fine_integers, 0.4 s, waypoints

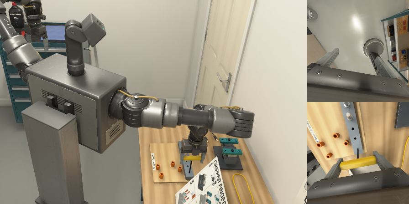R 326 -430 117, 0 0 -100, 56 -83 0, 89. L 346 530 445, 0 0 -100, 0 -100 0, 110. Base. Camera -740 -729 1201, 74 37 -57, 48 -87 6
32622,-43025,11707,30010,9260,-67,8904,34554,53017,44520,31412,2,1,11000,0,0,0

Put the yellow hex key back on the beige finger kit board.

32646,-43000,10302,30096,9057,-79,7927,34568,53013,44516,31410,-7,4,11000,10,-1,-11
